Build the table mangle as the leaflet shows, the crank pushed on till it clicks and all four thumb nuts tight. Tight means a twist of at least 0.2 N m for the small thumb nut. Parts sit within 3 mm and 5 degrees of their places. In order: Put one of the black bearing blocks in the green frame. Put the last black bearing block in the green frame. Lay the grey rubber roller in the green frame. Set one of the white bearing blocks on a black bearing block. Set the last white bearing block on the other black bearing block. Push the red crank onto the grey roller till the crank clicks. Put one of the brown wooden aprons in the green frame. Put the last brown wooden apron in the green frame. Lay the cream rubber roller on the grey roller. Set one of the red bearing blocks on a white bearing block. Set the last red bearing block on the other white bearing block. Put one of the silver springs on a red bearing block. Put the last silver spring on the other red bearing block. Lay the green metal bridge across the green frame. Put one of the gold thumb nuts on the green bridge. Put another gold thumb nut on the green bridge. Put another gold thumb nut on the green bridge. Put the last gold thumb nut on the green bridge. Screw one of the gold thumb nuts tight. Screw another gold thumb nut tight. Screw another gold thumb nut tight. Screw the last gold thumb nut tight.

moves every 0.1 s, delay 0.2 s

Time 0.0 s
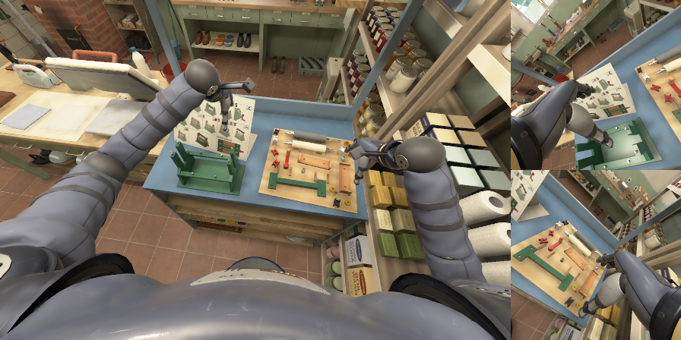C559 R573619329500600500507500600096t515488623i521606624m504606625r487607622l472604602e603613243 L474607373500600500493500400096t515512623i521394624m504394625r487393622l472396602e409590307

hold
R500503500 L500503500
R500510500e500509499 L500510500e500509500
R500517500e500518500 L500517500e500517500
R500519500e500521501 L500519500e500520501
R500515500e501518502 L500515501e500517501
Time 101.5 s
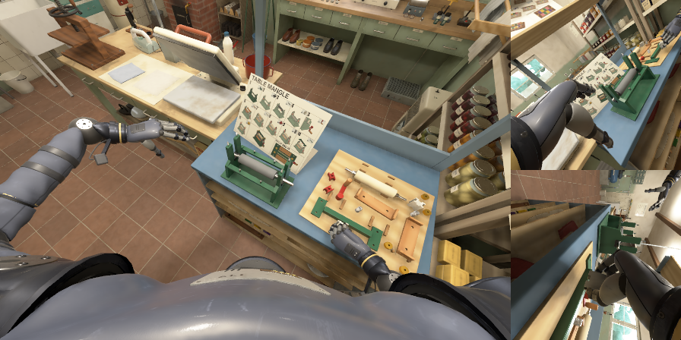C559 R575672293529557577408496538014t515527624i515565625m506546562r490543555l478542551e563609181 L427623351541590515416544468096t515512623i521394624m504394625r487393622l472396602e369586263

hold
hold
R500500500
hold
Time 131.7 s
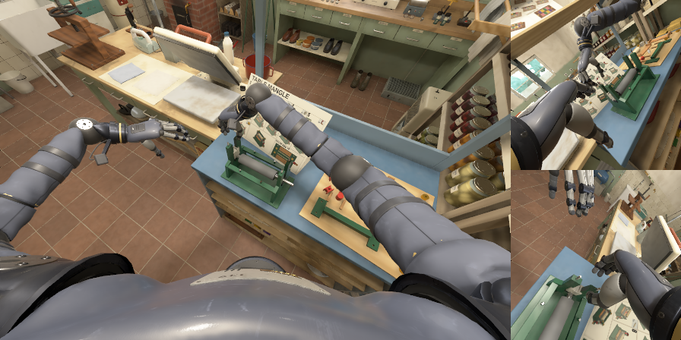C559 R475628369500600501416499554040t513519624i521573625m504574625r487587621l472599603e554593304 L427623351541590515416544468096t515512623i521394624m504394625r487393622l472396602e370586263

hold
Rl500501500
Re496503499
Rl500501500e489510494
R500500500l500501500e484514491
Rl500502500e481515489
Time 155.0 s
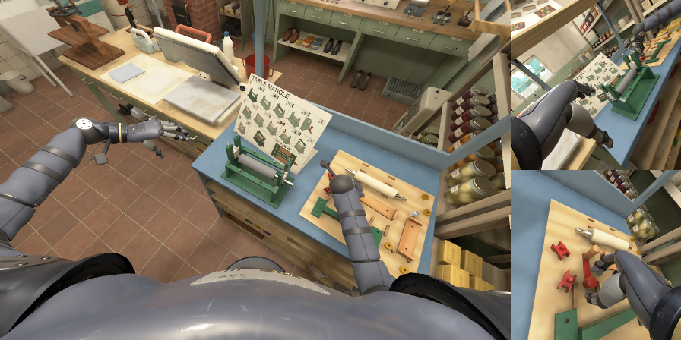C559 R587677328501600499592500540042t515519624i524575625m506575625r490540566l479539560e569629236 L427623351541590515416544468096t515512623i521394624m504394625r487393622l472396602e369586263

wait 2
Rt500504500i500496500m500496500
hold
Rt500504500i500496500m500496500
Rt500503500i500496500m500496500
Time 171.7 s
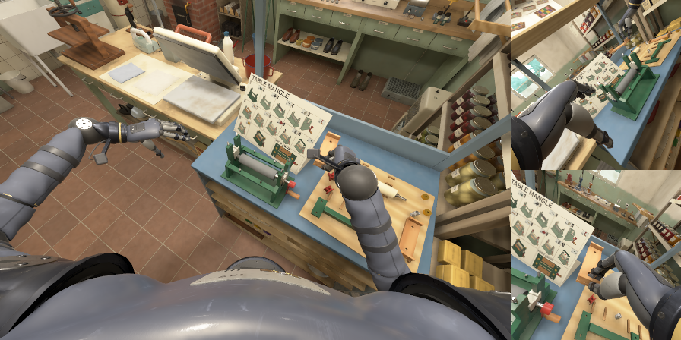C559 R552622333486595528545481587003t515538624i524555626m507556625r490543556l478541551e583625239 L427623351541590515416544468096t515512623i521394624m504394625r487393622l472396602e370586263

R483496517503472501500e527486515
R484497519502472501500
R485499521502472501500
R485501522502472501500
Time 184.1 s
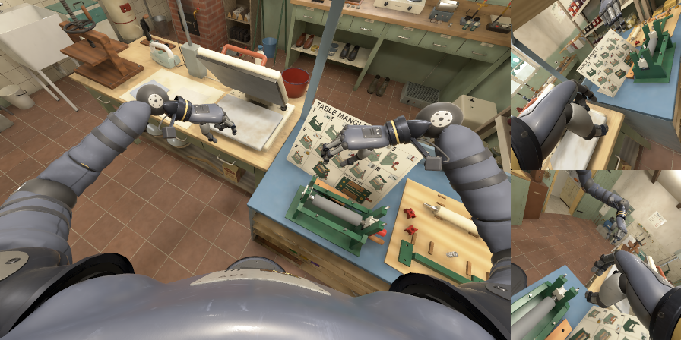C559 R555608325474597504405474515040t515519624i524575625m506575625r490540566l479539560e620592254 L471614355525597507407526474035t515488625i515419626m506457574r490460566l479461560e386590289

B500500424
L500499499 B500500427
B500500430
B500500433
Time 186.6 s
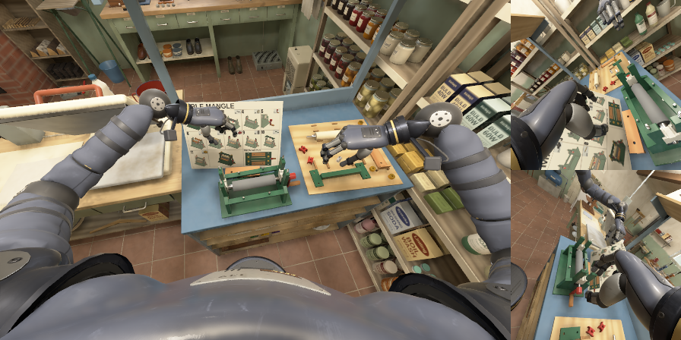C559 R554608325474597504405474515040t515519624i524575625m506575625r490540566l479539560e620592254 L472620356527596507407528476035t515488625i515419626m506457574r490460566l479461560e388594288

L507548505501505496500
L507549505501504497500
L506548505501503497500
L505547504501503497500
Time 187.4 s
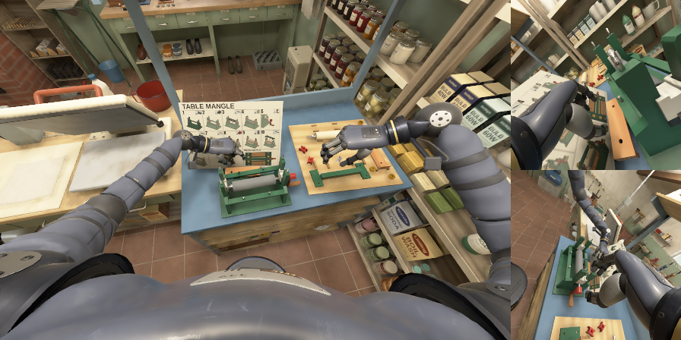C559 R554608325474597504405474515040t515519624i524575625m506575625r490540566l479539560e620592254 L477661359537593504408537487035t515488625i515419626m506457574r490460566l479461560e407610287

hold
hold
L500500500
hold
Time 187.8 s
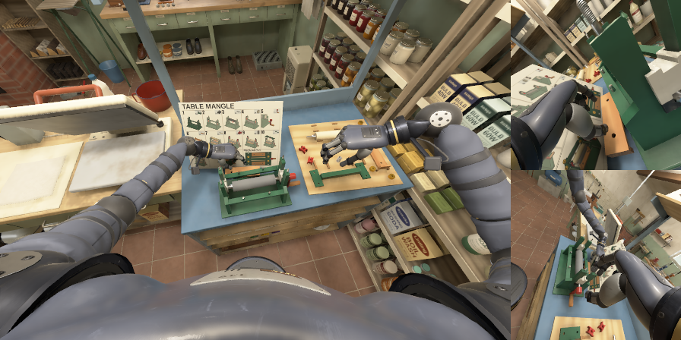C559 R554608325474597504405474515040t515519624i524575625m506575625r490540566l479539560e620592254 L477666360537593505408537487035t515488625i515419626m506457574r490460566l479461560e409610287

L500504500
L500510500
L499514500
L499515500
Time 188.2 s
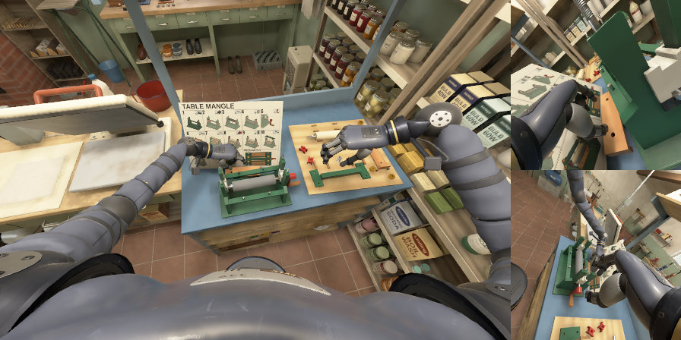C559 R554608325474597504405474515040t515519624i524575625m506575625r490540566l479539560e620592254 L477668360537593505408537487035t515488625i515419626m506457574r490460566l479461560e410611287

L500513500
L500510500
L495507499500500500500
L489505498t499501500e494499498
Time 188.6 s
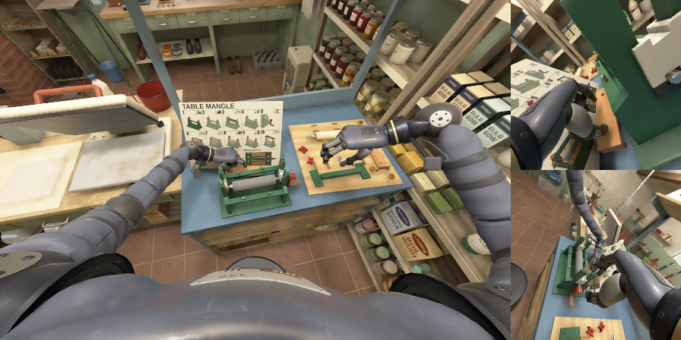C559 R554608325474597504405474515040t515519624i524575625m506575625r490540566l479539560e620592254 L477673360537593505408537487034t516487624i515419626m506457574r490460566l479461560e413612288

L484503497t499503500e489498497
L481503497t499506500e490498495
L480503496t499507500e491498495
L480502496t500508500
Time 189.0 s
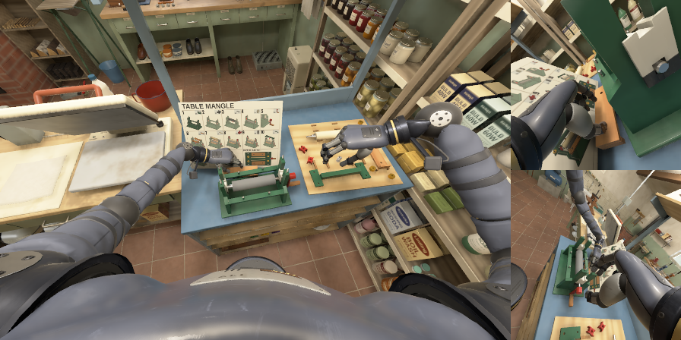C559 R554608325474597504405474515040t515519624i524575625m506575625r490540566l479539560e620592254 L472674359537593505408537487030t515483624i515419626m506457574r490460566l479461560e409611287

L481503496t500509500
L481503497t500509501
L480503497t500510501
L480503496
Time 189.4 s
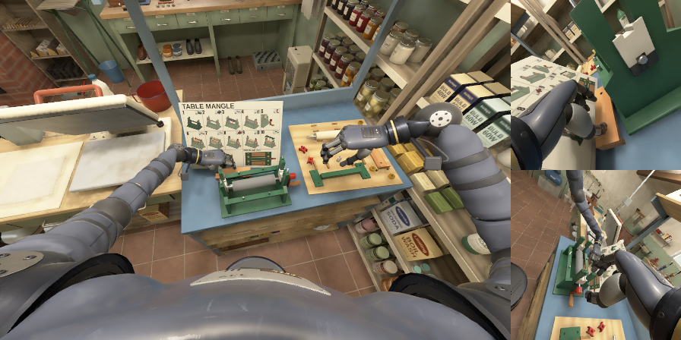C559 R554608325474597504405474515040t515519624i524575625m506575625r490540566l479539560e620592254 L464674358537593505408537487032t515484624i515419626m506457574r490460566l479461560e405610285

L480504495t500510500
L480504495
L480504496t500510500
L480504496t500511500
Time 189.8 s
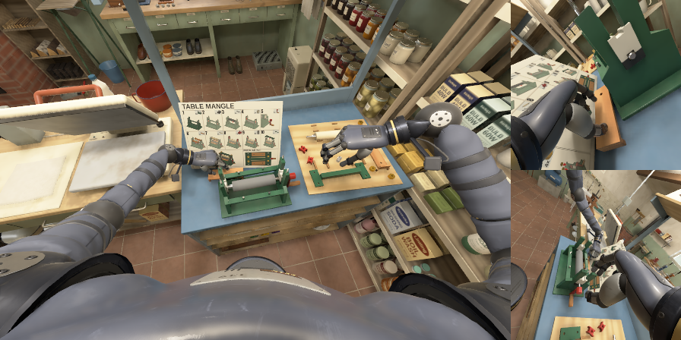C559 R554608325474597504405474515040t515519624i524575625m506575625r490540566l479539560e620592254 L456673357537593505408537487033t515486625i515419626m506457574r490460566l479461560e402609283

L481505495
L481505495
L484505496
Lt500511500
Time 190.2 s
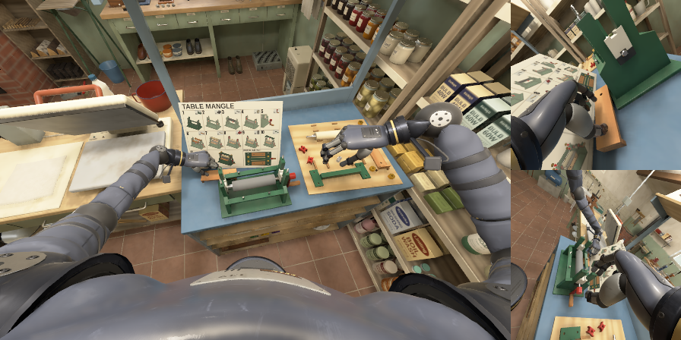C559 R554608325474597504405474515040t515519624i524575625m506575625r490540566l479539560e620592254 L448673355537593505408537487034t515487625i515419626m506457574r490460566l479461560e399608282

Lt500511499
L498505499
Lt500511499
hold
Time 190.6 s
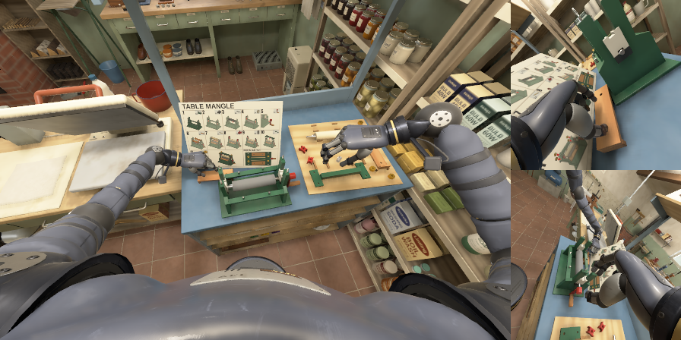C559 R554608325474597504405474515040t515519624i524575625m506575625r490540566l479539560e620592254 L446673355537593505408537487035t515488624i515419626m506457574r490460566l479461560e398608282

Lt499510500
hold
hold
Lt499508500
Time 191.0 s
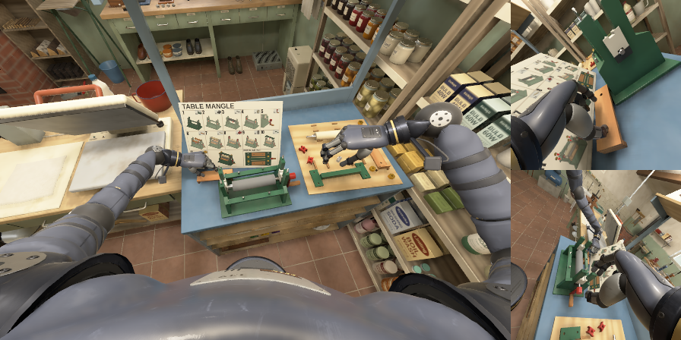C559 R554608325474597504405474515040t515519624i524575625m506575625r490540566l479539560e620592255 L446673355537593505408537487037t515490624i515419626m506457574r490460566l479461560e398608282

hold
L498502499t499514500i500493500
L499492498500499499500t499515500
L498484499499495500500t499515499i500495500
L496484500497486501500e479494482
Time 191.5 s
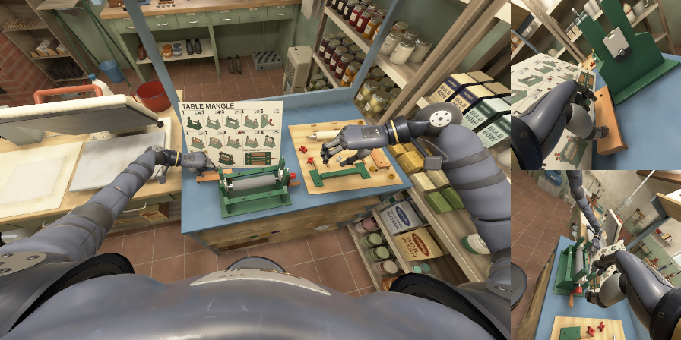C559 R554608325474597504405474515040t515519624i524575625m506575625r490540566l479539560e620592254 L446672354537593505408537487049t515499625i515413626m506457574r490460566l479461560e397608280

L496489498495478502500t500501499
L496494498494474503500t500497500
L495498499493472503500t501495501
L495500499493472503500t501494501
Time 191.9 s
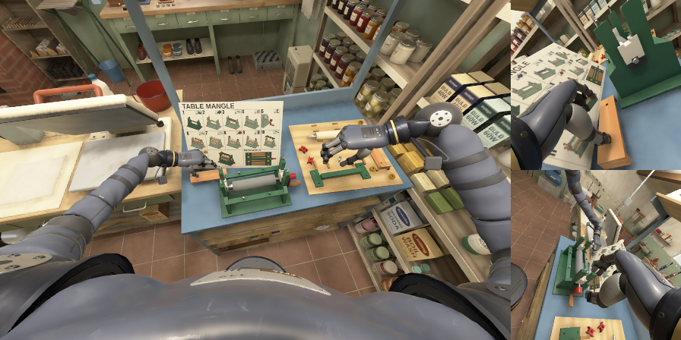C559 R554608325474597504405474515040t515519624i524575625m506575625r490540566l479539560e620592254 L444667354531595509415532458055t514504623i515412626m506457574r490460566l479461560e388605271

L495500499493472503500t501494501
L496500499494474503500t500494500e491494489
L497500499495476502500t500495500e501506486
L497500499494475502500
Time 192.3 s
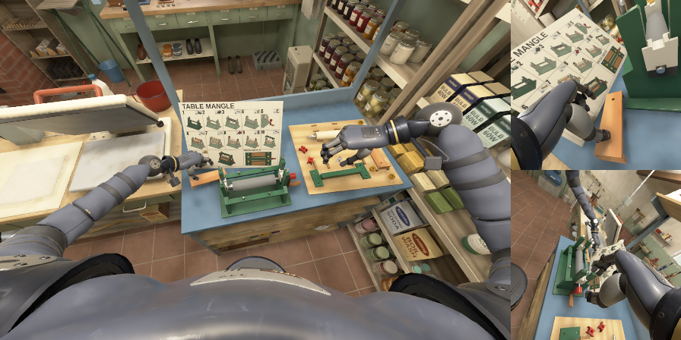C559 R554608325474597504405474515040t515519624i524575625m506575625r490540566l479539560e620592254 L442667354522597510439522424048t515497624i515412626m506457574r490460566l479461560e381601265

L496499500493473503500
L493500501493472502500
L491501501492471499500
L488501500492475491500
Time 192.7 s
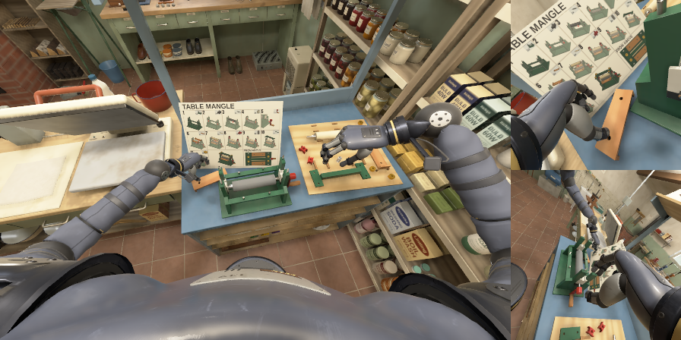C559 R554608325474597504405474515040t515519624i524575625m506575625r490540566l479539560e620592254 L440667354516598508473512405045t515494624i515412626m506457574r490460566l479461560e387610257

L485502499494481482500
L484504499496489478500
L486505499498496477500e486490495
L487507500500499479500e490493497
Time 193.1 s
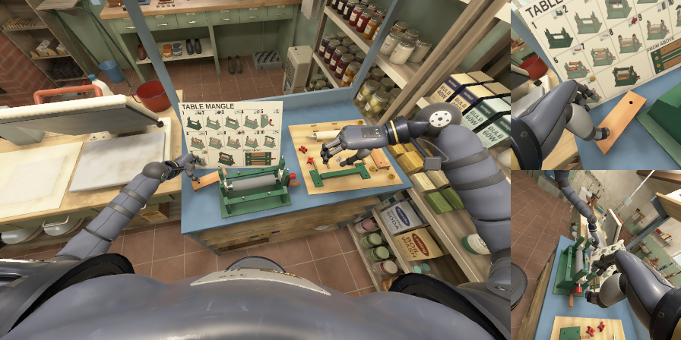C559 R554608325474597504405474515040t515519624i524575625m506575625r490540566l479539560e620592254 L435668354537593505503505400045t515494624i515412626m506457574r490460566l479461560e389613252

L491513500501499486500
L496516500501499493500
L500510500501500497500
hold
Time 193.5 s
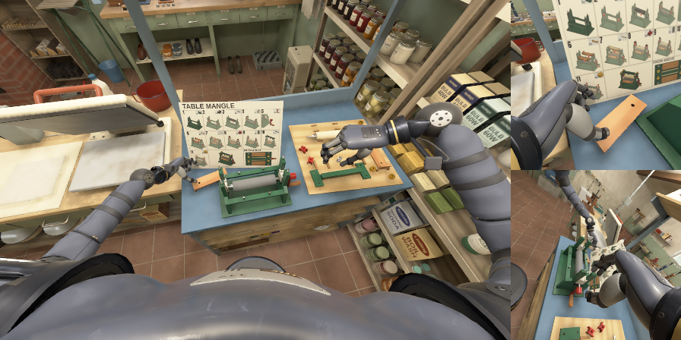C559 R554608325474597504405474515040t515519624i524575625m506575625r490540566l479539560e620592254 L432672354556582506505504400045t515494624i515412626m506457574r490460566l479461560e387611252

hold
L499500493499495500500
L497500487499489500500
L497499483499485500500
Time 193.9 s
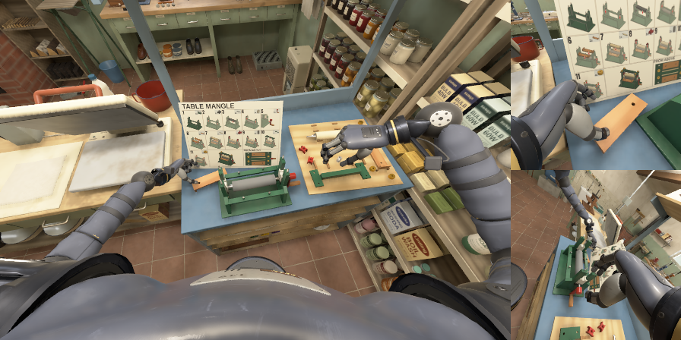C559 R554608325474597504405474515040t515519624i524575625m506575625r490540566l479539560e620592254 L432673353557582508508504400045t515494624i515412626m506457574r490460566l479461560e388611250

L497498482500483500500
L496500481500482500500
L496504482499483500500
L497511488499489500500
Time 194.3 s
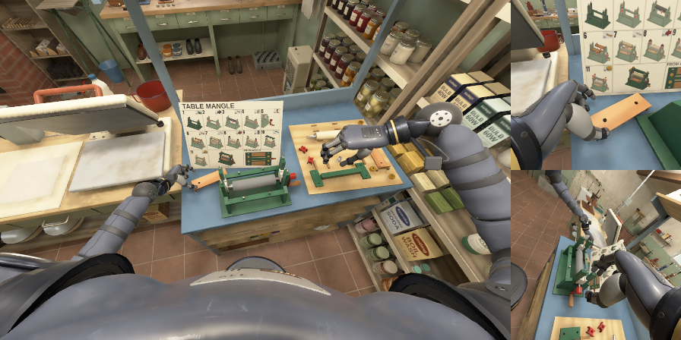C559 R554608325474597504405474515040t515519624i524575625m506575625r490540566l479539560e620592254 L430672346554582521533503406045t515494624i515412626m506457574r490460566l479461560e396618235

L498517495500495500500
L498516499
L500512500
hold
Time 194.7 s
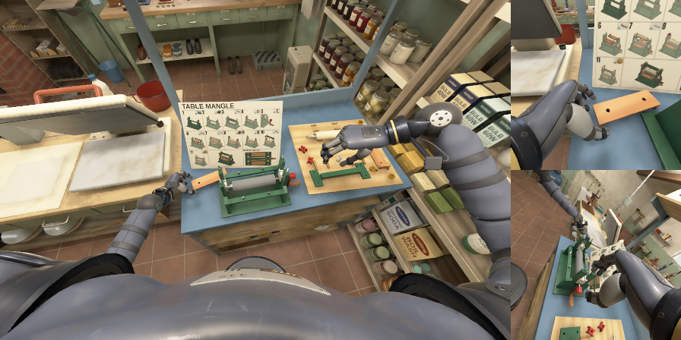C559 R554608325474597504405474515040t515519624i524575625m506575625r490540566l479539560e620592254 L428678342551582527543503410045t515494624i515412626m506457574r490460566l479461560e404622230

hold
hold
L500500500
Lt500496500i500503500
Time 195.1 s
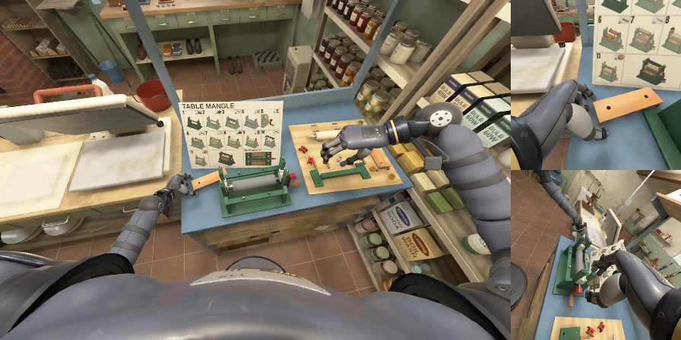C559 R554608325474597504405474515040t515519624i524575625m506575625r490540566l479539560e620592254 L428680342551582527543503410045t515494624i515412626m506457574r490460566l479461560e405622230

Lt500495500i500504500
hold
Lt500496500i500504500
Lt500496500i500504500
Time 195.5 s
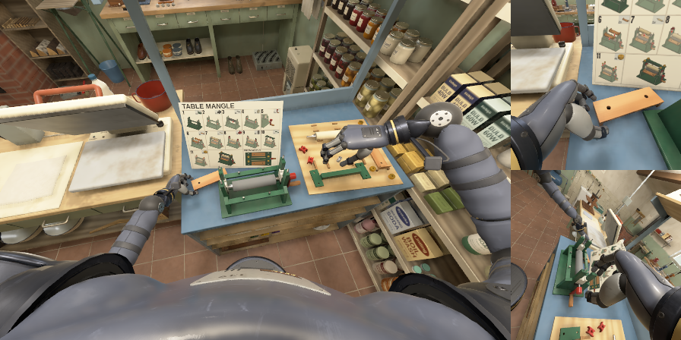C559 R554608325474597504405474515040t515519624i524575625m506575625r490540566l479539560e620592254 L429680342551582527543503410039t515490624i515416626m506457574r490460566l479461560e405622230

Lt500496500i500504500
Lt500497500i500504500
Lt500497500i500505500
Lt500497500i500505500
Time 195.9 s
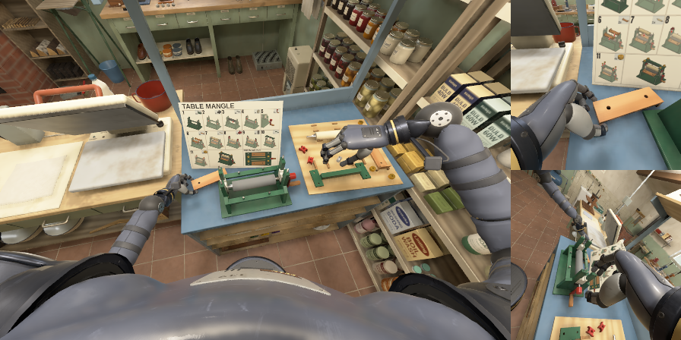C559 R554608325474597504405474515040t515519624i524575625m506575625r490540566l479539560e620592254 L428680342551582527542503410033t515486624i515420626m506457574r490460566l479461560e405622230

Lt500496500i500506500
Lt500498500i500503500
Lt501493499i501507499m500500498r500499498l500499498
Lt501491499i501508498m500500497r500500497l501500497
Lt501490499i501510498m500500497l501499497
Lt500490499m500500497r500500497l501499497
Lm500500497r500500497l501500498
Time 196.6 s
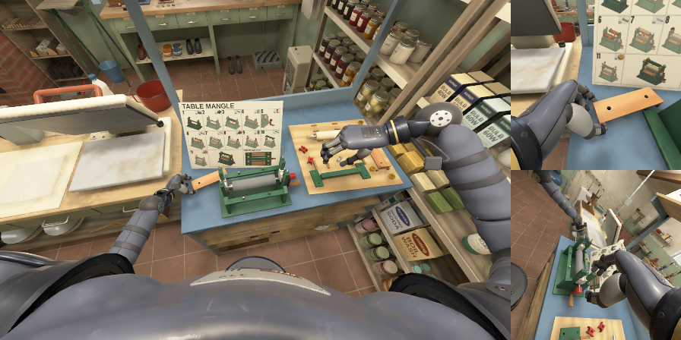C559 R554608325474597504405474515040t515519624i524575625m506575625r490540566l479539560e620592254 L428680342551582527542503410029t515485624i515424625m506457572r490460564l479461558e405622230

Lm500500497r500500497l500500498
L500499500
L500494501m500500497r500500497l500500498
L500487503
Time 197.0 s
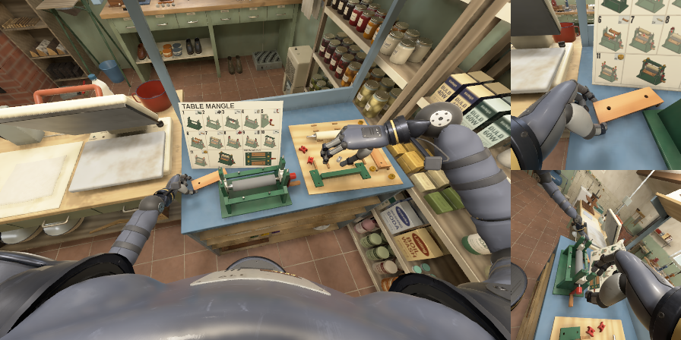C559 R554608325474597504405474515040t515519624i524575625m506575625r490540566l479539560e620592254 L428680342551582527542503410029t515485624i515424625m506457568r491460561l479460555e405622230

L501479505t501490499m500500497r500499497l500499498
L503473506
L504470506m500499498l500499498
L505470506m500499498r499499499
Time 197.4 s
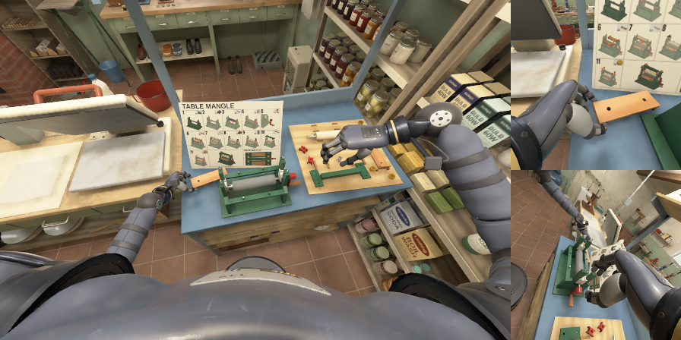C559 R554608325474597504405474515040t515519624i524575625m506575625r490540566l479539560e620592254 L429673344551582527543503410029t515485624i515424625m506457565r491460558l479460553e405622230

L506470505
L506471504
L506473504m500499499r500498499l500499500
L506478503500500500500
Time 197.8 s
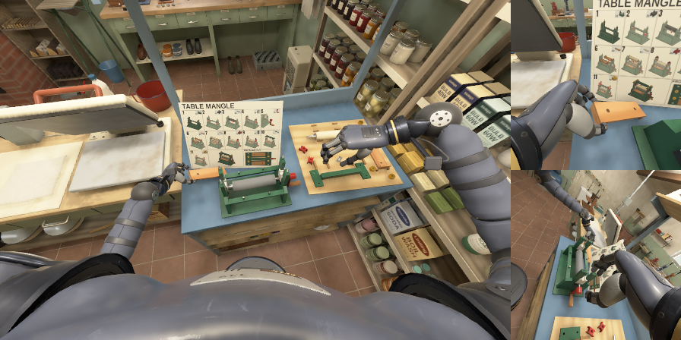C559 R554608325474597504405474515040t515519624i524575625m506575625r490540566l479539560e620592254 L431659346551582527543503410029t515484624i515424625m506456563r490459557l478459551e405622231

L503488501
L501496500
hold
hold
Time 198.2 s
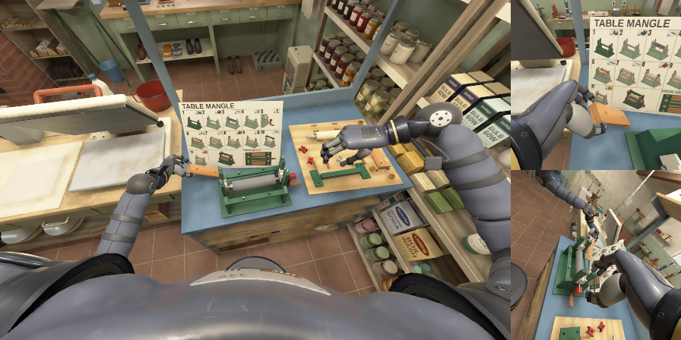C559 R554608325474597504405474515040t515519624i524575625m506575625r490540566l479539560e620592254 L433652347551582527543503410028t515483624i515425625m506455562r490457556l478458551e405622233

L500492501498503502500
L501483502496507505500
L502482502496512507500
L502486502497516507500
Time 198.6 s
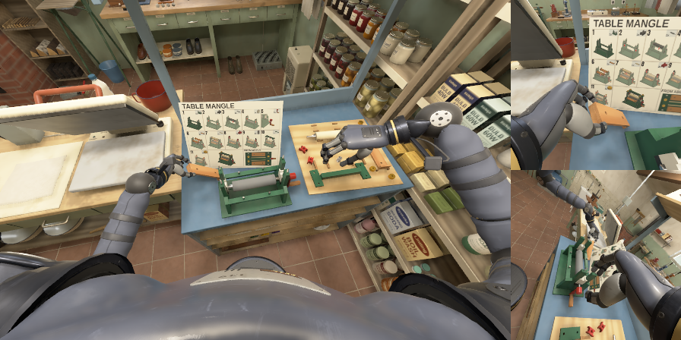C559 R554608325474597504405474515040t515519624i524575625m506575625r490540566l479539560e620592254 L433649347550584523540502408029t515483624i515425625m506455562r490457556l478458551e401621236

L501492502499519507500
L501495501500521506500
L502497500500521506500
L502498501501521506500t501491499i501508499
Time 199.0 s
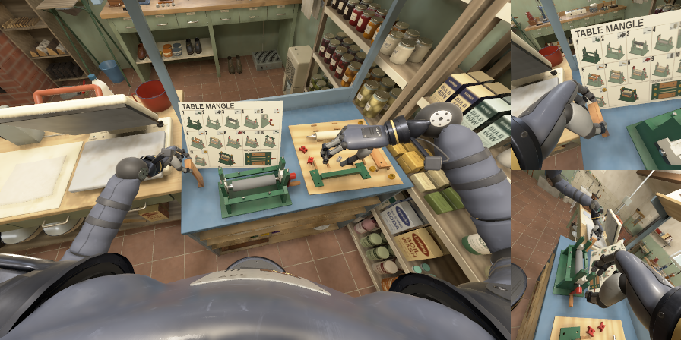C559 R554608325474597504405474515040t515519624i524575625m506575625r490540566l479539560e620592254 L434645347544589509515502401027t515482624i515426625m506455562r490457556l478458551e389613244

L503498501501521506500
L502498501500521506500
L502499501500521506500
L502499500501521505500
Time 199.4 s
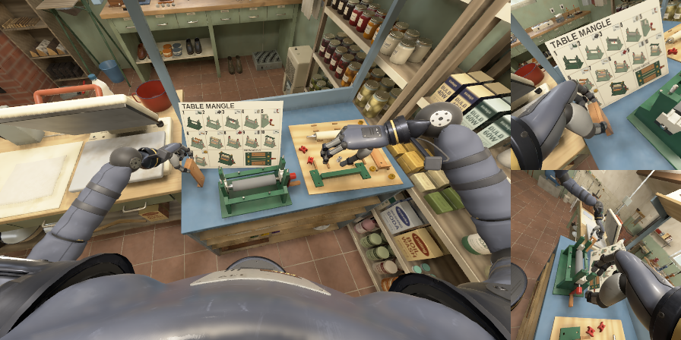C559 R554608325474597504405474515040t515519624i524575625m506575625r490540566l479539560e620592254 L435644347536593496482503402028t515483624i515425625m506455562r490457556l478458551e382606253

L502498500502521505500
L502499500503521505500
L502499500503521504500
L502500499503521504500
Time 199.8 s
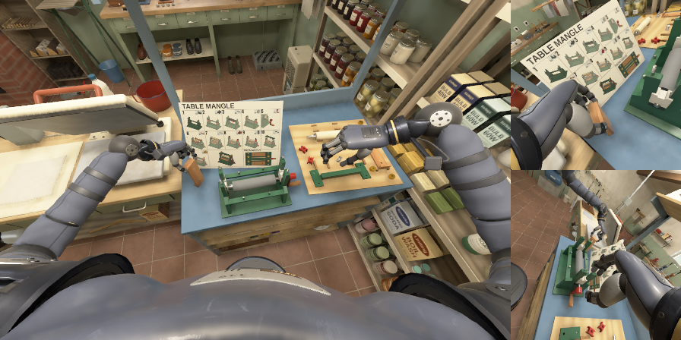C559 R554608325474597504405474515040t515519624i524575625m506575625r490540566l479539560e620592254 L435643347525596488451502413029t515483625i515424625m506455562r490457556l478458551e380602260

L502500499504521503500
L501500499505521503500
L501500499504521503500
L501500499504521503500
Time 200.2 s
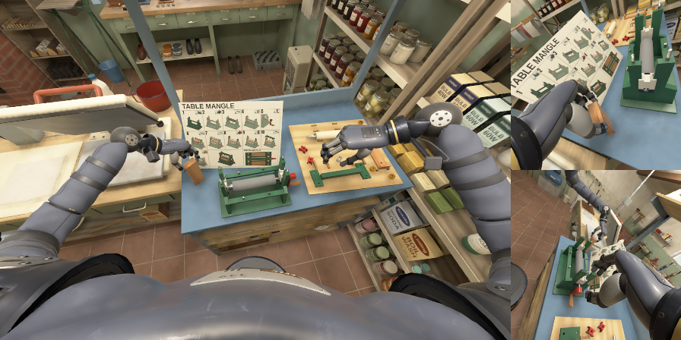C559 R554608325474597504405474515040t515519624i524575625m506575625r490540566l479539560e620592254 L436644347515598487426503433030t515484625i515424625m506455562r490457556l478458551e380600266

L501500499504521503500
L502500499504521503500
L502500499504519503500
L501500499503516502500
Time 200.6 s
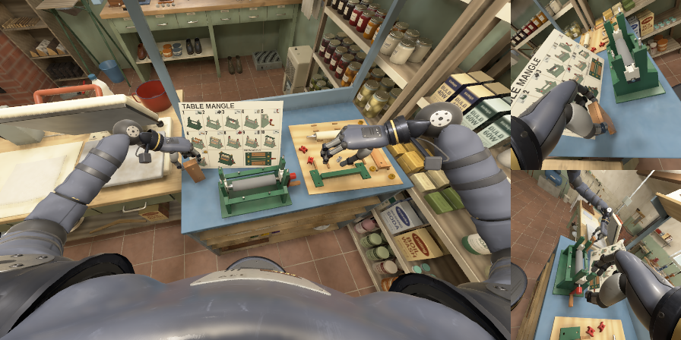C559 R554608325474597504405474515040t515519624i524575625m506575625r490540566l479539560e620592254 L436644347507599490408502461030t515484625i515424625m506455562r490457556l478458551e382600272

L500500499502509501500
hold
hold
L500499500500500500500
